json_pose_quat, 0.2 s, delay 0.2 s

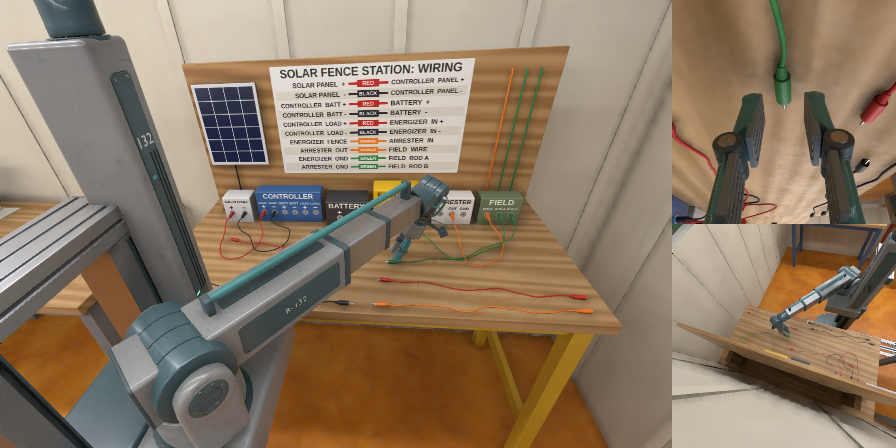R 394 541 42, -37 -3 -93, 9 -100 0, 28. Base. Camera 335 -264 673, -13 83 -54, 99 12 -5
{"arm": {"position": [0.394, 0.541, 0.042], "rotation": [0.009, 0.981, 0.046, -0.190], "gripper": 0.028}, "base": [0.000, 0.000, 0.000]}

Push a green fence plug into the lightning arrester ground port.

{"arm": {"position": [0.391, 0.541, 0.019], "rotation": [0.010, 0.980, 0.051, -0.190]}}
